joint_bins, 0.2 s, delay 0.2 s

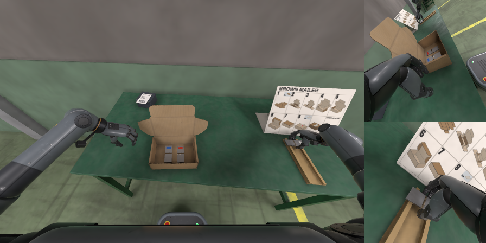R joints 14 65 -15 52 90 -42 -31, 514 -681 25, 0 0 -100, 100 -7 0, 42, tips 17 17 123, 26 75 124, 6 77 124, -13 41 67. L joints -2 63 -3 124 90 -73 -44, 439 269 144, 0 0 -100, -28 96 0, 40, tips 16 -18 124, 26 -75 125, 6 -75 124, -15 -75 121. Torso joints 758. Base. Head 0 49. Camera 128 0 660, 66 0 -75, 0 -100 0

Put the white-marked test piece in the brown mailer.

128 128 128 128 128 128 128 94 128 130 128 127 127 128 128 128 128 128 128 128 128 128 128 128 128 128 128 108 128 128 128 128 128 128 128 128 128 128 128 128 128 128 128 128 128 128
